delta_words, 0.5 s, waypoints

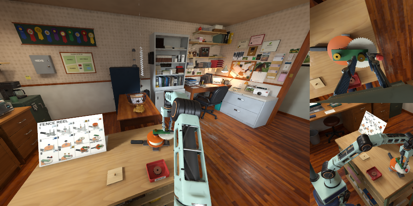R 98 516 697, 0 100 0, 97 0 24, 38. Camera 683, 0 39 92, 100 0 0

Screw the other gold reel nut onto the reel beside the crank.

R left 1 ccw 33
